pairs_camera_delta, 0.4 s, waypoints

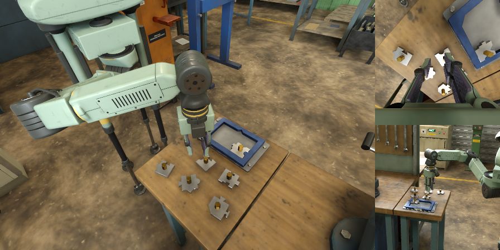R 29 67 553, 8 69 72, 99 -15 4, 30. Base. Camera 523, -7 -69 -72

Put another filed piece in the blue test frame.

position x=-101 y=+31 z=+1 rotation rx=+0.1 ry=+2.5 rz=+3.4 | base forward=+0 left=+0 turn_left=+0.0
